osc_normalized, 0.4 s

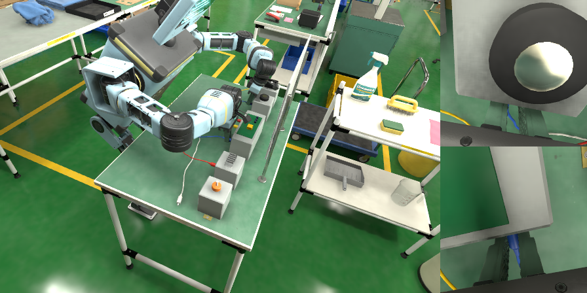R 469 -74 58, 10 -1 -100, 0 -100 1, 13. L 467 241 59, -21 1 -98, -1 -100 -1, 13. Base. Camera 688 -912 816, -21 70 -69, 92 37 10

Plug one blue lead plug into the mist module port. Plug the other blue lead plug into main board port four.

[0.039, -0.009, 0.001, 0.000, 0.000, 0.000, 0.99, 0.044, -0.004, 0.002, 0.000, 0.000, 0.000, 1.00, -0.002, 0.000, 0.001]
